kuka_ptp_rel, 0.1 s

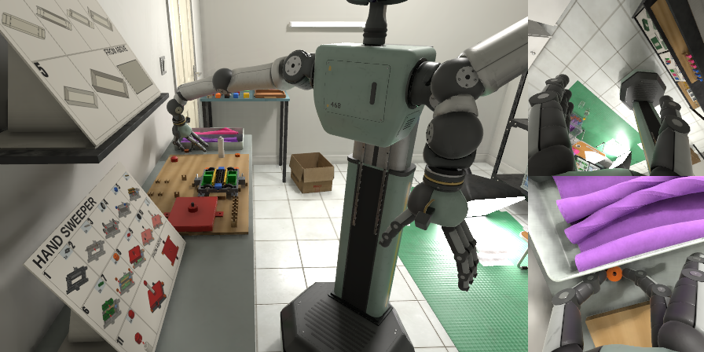R joints 21 75 15 3 -61 -50 -135, 125 -895 819, -26 -14 -96, -56 83 4, 22, tips 0 -23 145, 23 99 132, 0 17 147, -23 102 129. L joints -31 133 20 119 -56 23 -125, 455 359 1009, 0 0 -100, 0 -100 0, 126, tips 0 76 145, 23 -74 147, 0 -74 147, -23 -74 147. Torso joints 734. Base. Camera 1032 502 1400, -66 -63 -41, -69 72 0

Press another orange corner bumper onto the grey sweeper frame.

R: PTP_REL {A1 -0.02, A2 -0.01, A3 0.10, A4 0.00, A5 0.06, A6 -0.07, A7 -0.07}
R: GRIP(4.9)
R: SET_middle({middle_x 0.0, middle_y -1.3, middle_z 0.0})
